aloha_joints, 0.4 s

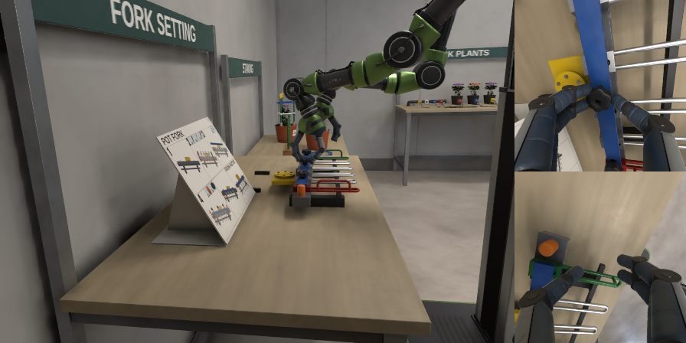R joints 0 5 91 14 -69 152, 526 -205 131, -16 -8 -98, -88 -44 17, 46, tips 0 -32 145, 12 31 147, -12 31 147. L joints -17 34 45 1 -108 3, 598 60 111, 18 -3 -98, -95 24 -18, 26, tips 0 23 145, 12 -20 146, -12 -21 146. Torso joints 836. Base. Camera 533 1370 396, 17 -95 -24, -99 -17 -4
[-0.303, 0.586, 0.794, 0.016, -1.891, 0.058, 0.21, 0.000, 0.023, 0.145, 0.012, -0.020, 0.146, -0.012, -0.021, 0.146, -0.009, 0.088, 1.583, 0.237, -1.199, 2.657, 0.36, 0.000, -0.032, 0.145, 0.012, 0.031, 0.147, -0.012, 0.031, 0.147, 0.836, 0.000, 0.000, 0.000]

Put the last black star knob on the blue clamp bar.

[-0.342, 0.520, 0.905, -0.445, -1.696, -0.987, 0.09, 0.000, 0.010, 0.141, 0.012, -0.012, 0.143, -0.012, -0.011, 0.143, -0.009, 0.090, 1.581, 0.237, -1.199, 2.657, 0.36, 0.000, -0.032, 0.146, 0.012, 0.031, 0.147, -0.012, 0.030, 0.147, 0.836, 0.000, 0.000, 0.000]
